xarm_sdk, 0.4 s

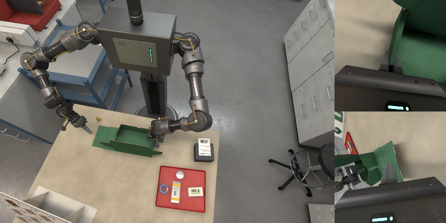R 473 -293 968, 31 59 -75, -6 -77 -64, 0. L 452 131 897, 25 -11 -96, 4 -99 12, 9. Base. Camera 755 279 2036, -44 -8 -89, -19 98 0
right.set_servo_cartesian([472.9, -292.6, 968.1, -139.5, -11.6, -14.3])
right.set_gripper_position(0)
left.set_servo_cartesian([452.2, 130.8, 896.8, 172.7, -14.0, 4.1])
left.set_gripper_position(70)
base.move(0.0, 0.0, 0.0)

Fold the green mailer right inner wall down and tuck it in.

right.set_servo_cartesian([474.3, -304.1, 933.8, -136.6, -15.0, -12.1])
left.set_servo_cartesian([452.3, 136.1, 896.9, 171.4, -14.0, 4.3])
left.set_gripper_position(0)
